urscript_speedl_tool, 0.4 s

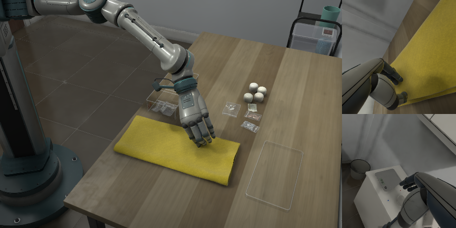R -614 304 628, 0 100 0, 4 0 -100, 93, tips 15 -10 122, 21 103 119, 4 105 123, -13 105 119, -28 101 98. L 86 636 672, 43 90 -8, 6 6 100, 26, tips 14 -27 122, 21 -68 123, 4 -68 123, -12 -68 119, -28 -71 108. Camera 658, 1 63 77, 100 -1 0

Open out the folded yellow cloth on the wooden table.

speedl(in_tool([0.000, 0.000, 0.000, 0.00, 0.00, 0.00]), a=5) # right
rq_move(0) # right
set_thumb([0.000, 0.000, 0.000]) # right
set_index([0.000, 0.000, 0.000]) # right
set_middle([0.000, 0.000, 0.000]) # right
set_ring([0.000, 0.000, 0.000]) # right
set_little([0.000, 0.000, 0.000]) # right
speedl(in_tool([0.001, 0.000, 0.003, 0.02, 0.01, -0.01]), a=5) # left
rq_move(215) # left
set_thumb([-0.002, -0.015, 0.000]) # left
set_index([-0.001, 0.018, -0.003]) # left
set_middle([0.000, 0.013, 0.000]) # left
set_ring([0.000, 0.016, 0.000]) # left
set_little([0.002, 0.021, 0.001]) # left
